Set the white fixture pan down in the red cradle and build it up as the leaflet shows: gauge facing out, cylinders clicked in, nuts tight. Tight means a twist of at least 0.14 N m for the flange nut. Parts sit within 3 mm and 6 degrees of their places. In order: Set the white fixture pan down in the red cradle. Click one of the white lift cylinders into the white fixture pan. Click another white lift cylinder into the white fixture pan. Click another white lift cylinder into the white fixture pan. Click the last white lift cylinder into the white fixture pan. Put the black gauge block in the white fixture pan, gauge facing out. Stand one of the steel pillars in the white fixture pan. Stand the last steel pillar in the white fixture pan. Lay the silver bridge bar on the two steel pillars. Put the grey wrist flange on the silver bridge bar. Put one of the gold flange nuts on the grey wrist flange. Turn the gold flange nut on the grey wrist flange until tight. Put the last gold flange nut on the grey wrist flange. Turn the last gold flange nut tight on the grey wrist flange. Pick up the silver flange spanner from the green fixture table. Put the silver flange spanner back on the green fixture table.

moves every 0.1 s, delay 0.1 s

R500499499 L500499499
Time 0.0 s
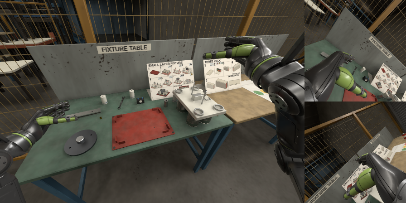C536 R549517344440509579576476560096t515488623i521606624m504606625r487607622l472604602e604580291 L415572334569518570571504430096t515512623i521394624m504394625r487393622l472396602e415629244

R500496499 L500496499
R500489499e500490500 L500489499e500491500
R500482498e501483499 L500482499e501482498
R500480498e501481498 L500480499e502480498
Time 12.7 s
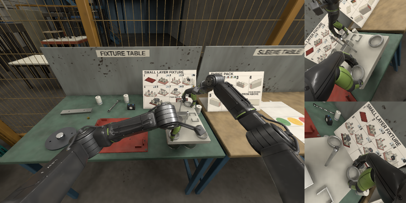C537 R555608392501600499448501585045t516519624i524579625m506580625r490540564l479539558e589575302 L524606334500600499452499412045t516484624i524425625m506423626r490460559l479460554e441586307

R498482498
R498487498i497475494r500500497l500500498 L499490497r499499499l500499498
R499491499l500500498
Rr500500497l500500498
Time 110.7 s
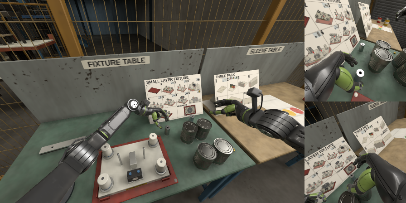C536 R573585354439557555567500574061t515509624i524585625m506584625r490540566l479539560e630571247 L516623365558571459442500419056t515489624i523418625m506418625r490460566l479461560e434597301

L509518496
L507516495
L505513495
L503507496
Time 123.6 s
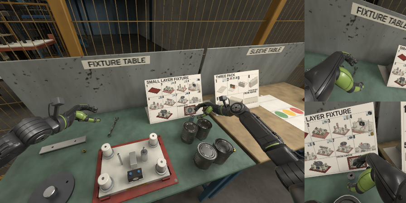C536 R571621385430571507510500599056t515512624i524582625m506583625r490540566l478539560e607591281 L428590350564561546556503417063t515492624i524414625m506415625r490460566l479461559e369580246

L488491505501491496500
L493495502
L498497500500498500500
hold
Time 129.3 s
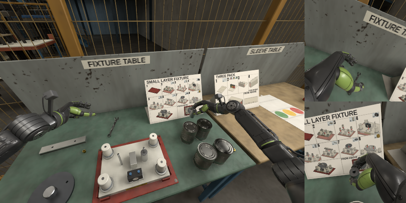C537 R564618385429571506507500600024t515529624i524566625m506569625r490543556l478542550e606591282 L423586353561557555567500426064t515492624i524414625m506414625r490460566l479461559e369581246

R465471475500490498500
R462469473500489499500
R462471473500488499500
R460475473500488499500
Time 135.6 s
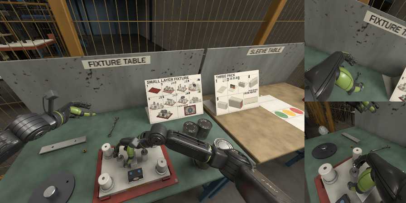C536 R463625312461581457425500566051t515514624i524580625m506580625r490540561l479539556e572603296 L423586353561557555567500426064t515492624i524414625m506414625r490460566l479461559e370582247

R507496506r500500502l500501503
R513493513r500500502l501500502
R518490519r500500502
R522489523r500500502
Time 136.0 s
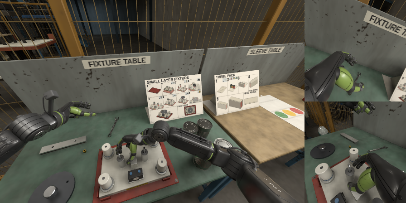C536 R467623316461581457425500566051t515514624i524580625m506580625r490540564l479539559e574602296 L423586353561557555567500426064t515492624i524414625m506414625r490460566l479461559e370582247

R519491519r500500502
R514493514
R508495506
R503497501
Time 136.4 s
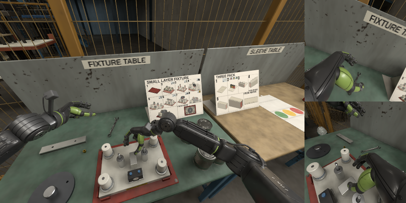C536 R474620324461581457425500566051t515514624i524580625m506580625r490540566l479539560e578598297 L423586353561557555567500426064t515492624i524414625m506414625r490460566l479461559e370582247

hold
hold
R504486500500504501500t500499500i500501500m500501500 L491505497498502504500
R508471500499508502500t500498500i500502500m500503500 L481512495495504508500
R511458500499512503500 L472518493493506512500
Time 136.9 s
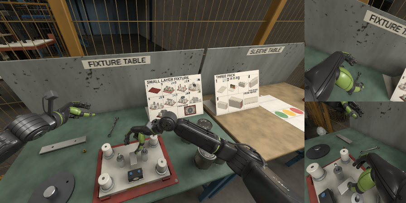C537 R474617324460581457427499568051t515514624i524580625m506580625r490540566l479539560e579597297 L421588353560559554567500425064t515492624i524414625m506414625r490460566l479461559e369580246

R512450501498515503500t500497500i500503500m500503500 L467522491492506514500
R514448501498516503500e512479506 L466523491491506515500
R515448502498517503500t500496500i500503500m500503500e512476507 L465524492491507516500
R520452503498517503500e512480504 L465524492491507516500
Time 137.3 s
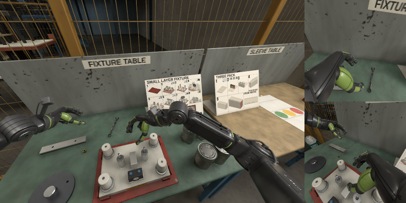C536 R479597325448578465443498582057t515511624i524583625m506583625r490540566l479539560e585590299 L407598350551576541559504419064t515492624i524414625m506414625r490460566l479461559e365564240

R525456504498517504500i500502500m500502500e514483500 L466524491491507515500
R531463506499518504500 L467524491491507515500
R537472508499518504500t500499500i500501500 L467524492491507516500
R544481510499517504500 L467525492491507516500
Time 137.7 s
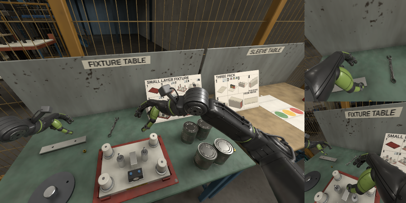C536 R489578328437575479467498594062t515508624i524585625m507586625r490540566l479539560e592583299 L391610346535590525549505413064t515492624i524414625m506414625r490460566l479461559e365557239

R549488511500517504500 L466525492491506516500
R551494512500517504500 L467524492491506516500
R552498512500516504500 L469523492491507515500
R552500512500516504500 L474520493493506513500
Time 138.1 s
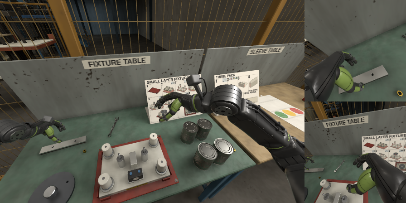C536 R509572334429570497494498600063t515508624i524586625m507586625r490540566l479539560e606581289 L375622342514599509539503408064t515492624i524414625m506414625r490460566l479461559e365564240

R552500513500516503500 L481515494495504510500
R552500513501516503500 L490507496497502505500
R552500512501516504500e525488463
R552500512500516504500
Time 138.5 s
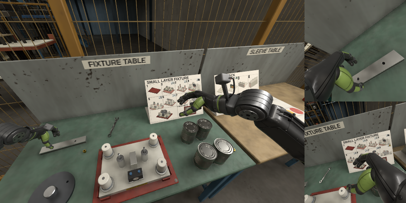C536 R531572341427566516519497598063t515508624i524586625m507586625r490540566l479539560e619579273 L366629340501600500532500405064t515492624i524414625m506414625r490460566l479461559e366569241

R552500513500516504500
R551505513501517504500
R549510512501517503500
R546518511501517503500
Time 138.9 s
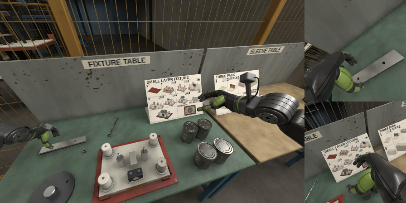C536 R554573348429562534542499591063t515508624i524586625m507586625r490540566l479539560e628572258 L365628340501600500532500405064t515492624i524414625m506414625r490460566l479461559e366569241

R540525510502517503500
R530526507502514503500
R520521504501510502500
R510512501
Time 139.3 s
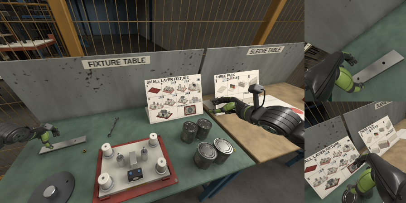C536 R571583353436557551563500578063t515508624i524586625m507586625r490540566l479539560e630568248 L365628340501600500533500405064t515492624i524414625m506414625r490460566l479461559e366569242

R503503499500502500500
hold
R500499499
L501500499
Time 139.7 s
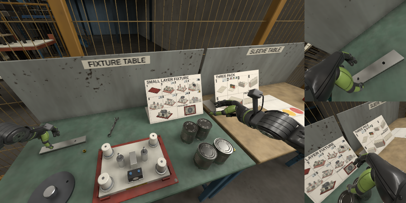C536 R574586354439557555566500575063t515508624i524586625m507586625r490540566l479539560e631568247 L365628340501600500533500405064t515492624i524414625m506414625r490460566l479461559e366569242

L508506500
L515513500500499501500
L516517500
L515518501
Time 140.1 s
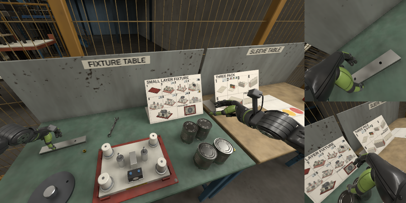C536 R574586354439557555566500575063t515508624i524586625m507586625r490540566l479539560e631569247 L368632340500600500533500406064t515492624i524414625m506414625r490460566l479461559e366572242

L512517502
L509514502
L504508501
hold
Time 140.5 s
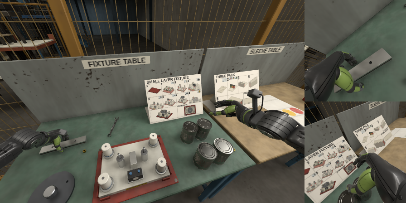C536 R574586354439557554566500575063t515508624i524586625m507586625r490540566l479539560e631569247 L374639341500600500534500406064t515492624i524414625m506414625r490460566l479461559e368579244

hold
Lt500494500i500506500m500505500
hold
Li500506500m500505500
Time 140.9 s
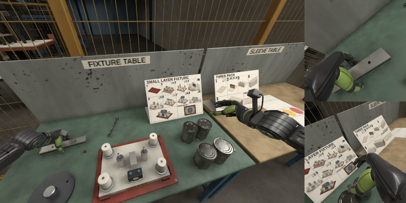C536 R574586354439557555566500575063t515508624i524586625m507586625r490540566l479539560e631569247 L374640341500600500534500406058t515490624i524417625m506416625r490460566l479461559e369580244

Lt500496500i500505500m500505500
Lt500496500i500505500m500505500
Lt500496500i500505500m500505500
Lt500496500i500504500m500505500
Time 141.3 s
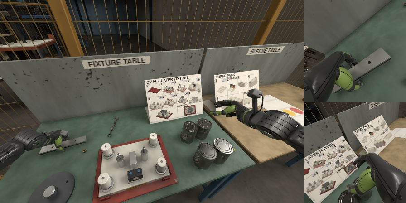C536 R574586354439557554566500575063t515508624i524586625m507586625r490540566l479539560e631569247 L374640341500600500534500406046t515484624i524424625m506423625r490460566l479461559e369580244

Lt500496500i500504500m500504500
Lt500496500i500501500m500504500
Lt500496500i500499500m500505500
Lt500496500m500499500
Lt501486497i499507499m500506498r500500499l500500499
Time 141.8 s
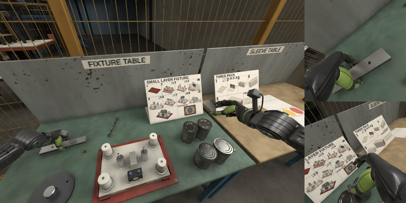C536 R574586354439557554566500575063t515508624i524586625m507586625r490540566l479539560e631569247 L374640341500600500534500406038t515480624i524426625m506427625r490460566l479461559e369580244

Lt502471491i499515497m500514495r500500497l500500498
Lt504461484i498521494m499521492l501500497
Lr500500497
Lt504461484i498521494m499522492r500500497l501499497
hold
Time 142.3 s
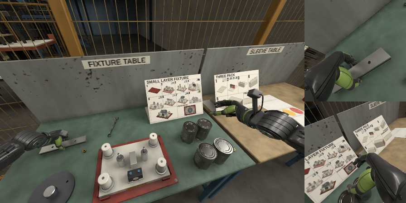C536 R574586354439557554566500575063t515508624i524586625m507586625r490540566l479539560e631569247 L374640341500600500534500406034t516476624i524428625m506428625r490460563l479461556e369580244

Lr500500497l500500498
Lr500499497l500500498
hold
hold
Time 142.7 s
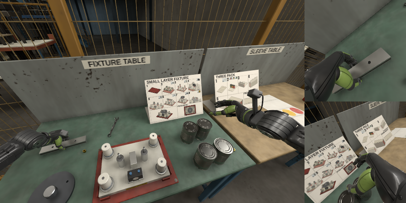C536 R574586354439557554566500575063t515508624i524586625m507586625r490540566l479539560e631569247 L374640341500600500534500406034t516477624i524428625m506428625r490460559l479460554e369580244

Lr500499498l500499499
L501498499
L501491499
L500484499r499499499l500499499
L499476499
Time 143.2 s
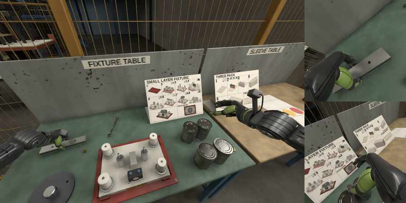C536 R574586354439557554566500575063t515508624i524586625m507586625r490540566l479539560e631569247 L374638341500600500534500406034t516477624i524428625m506428625r490458557l479459552e369579244

L500471499
L501473499
L501480499
L500487499
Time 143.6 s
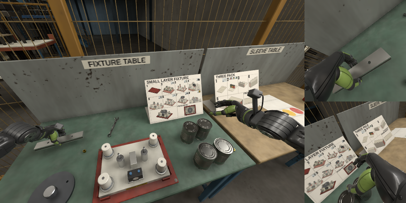C536 R574586354439557555566500575063t515508624i524586625m507586625r490540566l479539560e631569247 L374628341500600500533500406034t516477624i524428625m506428625r490458556l478458551e367574243

L500494499
hold
hold
B497500503
B487499511
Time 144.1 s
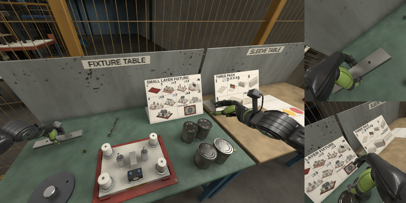C536 R574586354439557554566500575063t515508624i524586625m507586625r490540566l479539560e631569247 L374626341500600500533500406034t516477624i524428625m506428625r490458556l478458551e367573243

B473497521
B460495531
B450494539
B445493544
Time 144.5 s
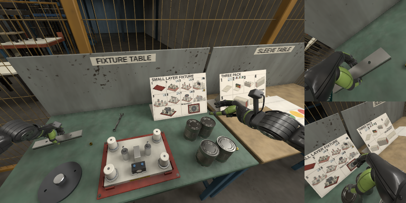C537 R574586352438557554566500575063t515508624i524586625m507586625r490540566l479539560e631567243 L374627340500600499533499406034t516477624i524428625m506428625r490458556l478458551e366571240

L501498499501500500500 B444492545
B448493542
B454494537
B466496528
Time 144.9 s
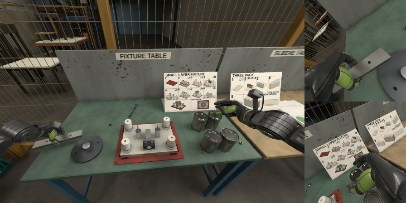C536 R574586354439557555566500575063t515508624i524586625m507586625r490540566l479539560e631569248 L374626342500600501533501406034t516477624i524428625m506428625r490458556l478458551e367572244

L501500503 B478498518
hold
hold
hold
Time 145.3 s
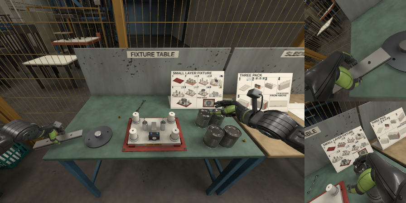C536 R574586355439557555566500575063t515508624i524586625m507586625r490540566l479539560e630569250 L374626342500600501533501406034t516477624i524428625m506428625r490458556l478458551e366573245

hold
hold
hold
hold
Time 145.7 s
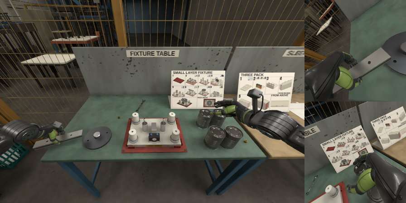C537 R574586354439557554566500575063t515508624i524586625m507586625r490540566l479539560e631569246 L374627341500600500533500406034t516477624i524428625m506428625r490458556l478458551e367572242

hold
hold
hold
L509488501500501500500
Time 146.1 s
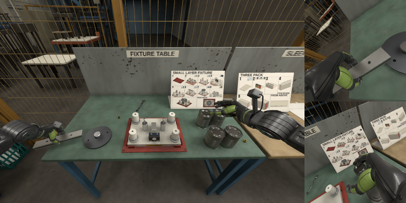C536 R574586354439557554566500575063t515508624i524586625m507586625r490540566l479539560e631569247 L374627341500600500533500406034t516477624i524428625m506428625r490458556l478458551e367572243

L519477502500502500500
L528467504500503500500
L534463505500503500500
L538462506500503500500
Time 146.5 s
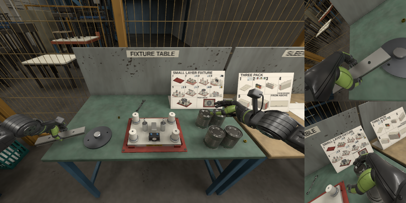C536 R574586354439557555566500575063t515508624i524586625m507586625r490540566l479539560e631569247 L381619343500600500531500405034t516477624i524428625m506428625r490458556l478458551e367574245

L541464507499504500500
L544469507499504500500
L546474507500504500500
L548480508500504500500
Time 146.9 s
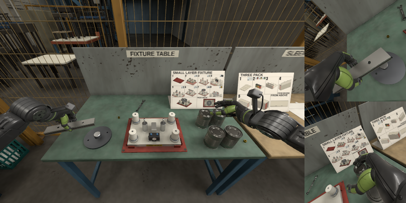C536 R574586354439557554566500575063t515508624i524586625m507586625r490540566l479539560e631569247 L399604346500600499526499403034t516477624i524428625m506428625r490458556l478458551e372580257

L550486508500504500500
L551492508500504500500
L551495508500504500500
L552497508500504500500
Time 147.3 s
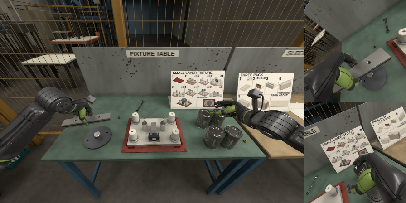C536 R574586354439557555566500575063t515508624i524586625m507586625r490540566l479539560e631569247 L420598349499600499520499402034t516477624i524428625m506428625r490458556l478458551e381586274

L551498508500504500500
L551499508500504500500
L551498508500503500500e534499530
L551498508500503500500
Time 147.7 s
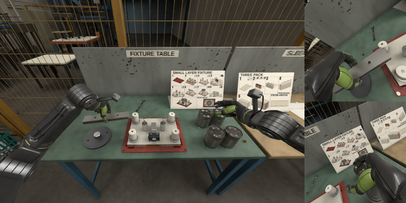C536 R574586354439557554566500575063t515508624i524586625m507586625r490540566l479539560e630568247 L443598353499600499514499401034t516477624i524428625m506428625r490458556l478458551e395589288

L551499507500504500500
L550501507500504500500
L550502508500504500500
L550503508500504499500
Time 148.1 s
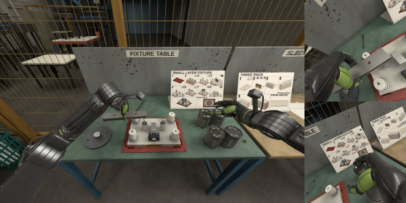C537 R574586354439557555566500575063t515508624i524586625m507586625r490540566l479539560e630568246 L465599357499600498509498400034t516477624i524428625m506428625r490458556l478458551e411588299

L550505508500503499500
L549507507501503500500e537495512
L546507507501504500500e529486512
L537506505e521482511
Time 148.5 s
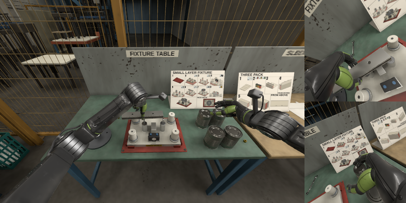C537 R573586354439557554566500575063t515508624i524586625m507586625r490540566l479539560e630568246 L488602361498600497504497400034t516477624i524428625m506428625r490458556l478458551e428587306

L526504504500502500500e515486507
L513502501e509491504
L503499500
L498498499
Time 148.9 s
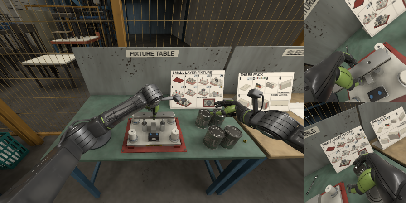C537 R573586354438557555566500575063t515508624i524586625m507586625r490540566l479539560e630568246 L500604363498600497500497400034t516477624i524428625m506428625r490458556l478458551e435581309

L498497499501500499500
hold
hold
hold
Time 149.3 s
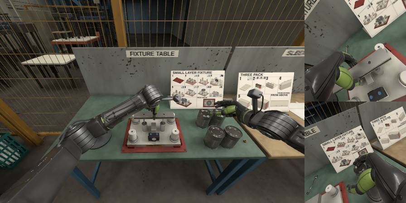C537 R573586354438557554566500575063t515508624i524586625m507586625r490540566l479539560e630569246 L500604364499600498500498400034t516477624i524428625m506428625r490458556l478458551e435581309

hold
hold
L498498499
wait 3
L498504498499500500500
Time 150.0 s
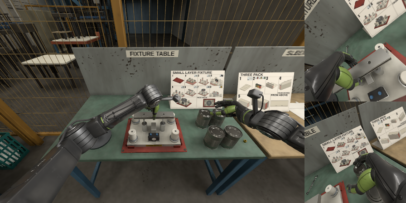C537 R573586354438557554566500575063t515508624i524586625m507586625r490540566l479539560e630568246 L500604364499600498500498400034t516477624i524428625m506428625r490458556l478458551e435581309

L498510497
L498511497
L499508498500501499500
L499504499
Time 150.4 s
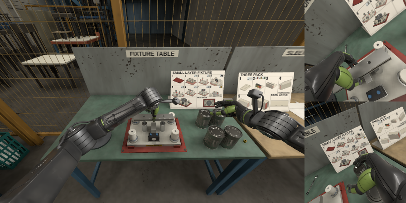C537 R573586354438557554566500575063t515508624i524586625m507586625r490540566l479539560e630568246 L500608363499600497500497400034t516477624i524428625m506428625r490458556l478458551e434583308

L499501499500500500500
hold
hold
L499505498
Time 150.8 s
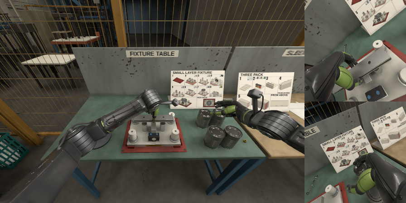C537 R573586354438557554566500575063t515508624i524586625m507586625r490540566l479539560e630568246 L500610363499600497500497400034t516477624i524428625m506428625r490458556l478458551e434584308

L499513498
L498516498
L499513498
L499509498
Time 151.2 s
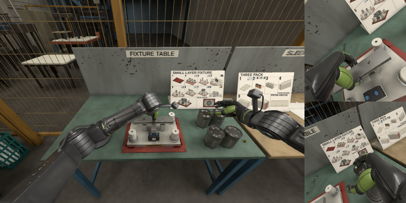C537 R573586354438557554566500575063t515508624i524586625m507586625r490540566l479539560e630568246 L500614363499600497500497400034t516477624i524428625m506428625r490458556l478458551e434587307

L499506498
L499503498
hold
hold
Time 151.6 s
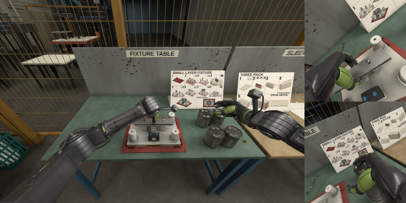C537 R573586354438557555566500575063t515508624i524586625m507586625r490540566l479539560e630568246 L500618363499600497500497400034t516477624i524428625m506428625r490458556l478458551e433588306

hold
L499500498t502479494i498511498m500512496
Lt500499500i500500501m500501500
L499499498t500502500i500498500m500498500
Lt500504500i500496500m500496500
Lt500511500i500490500m500490500r500501502l500501501
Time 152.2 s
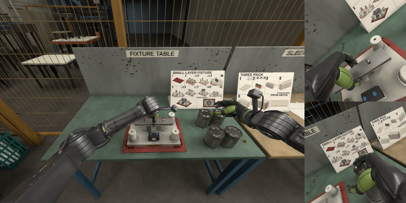C537 R573586354438557554566500575063t515508624i524586625m507586625r490540566l479539560e630569246 L500618363499600497500497400038t516479624i524426626m506426626r490458556l478458551e433588306

Lt500512500i500488500m500488500r501503503l500501504
Lt500507500i500494500m500494500r500501506l500501503
Li499500500m500500499r500500504l501501505
Lm500502500r500500503l501501504
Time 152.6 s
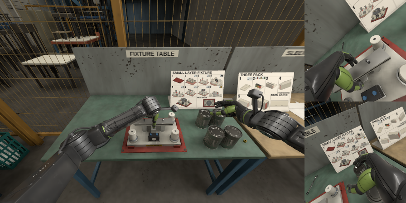C536 R573586354438557555566500575063t515508624i524586625m507586625r490540566l479539560e630569247 L500618363499600497500497400060t516490624i524415626m506415626r490460560l478460554e433588306

L499497499i500502500r500500502l501501504
L499485499t499499500r500500502l500500502
L499473499r500500502
L499469500r500500502l500500501e502483507
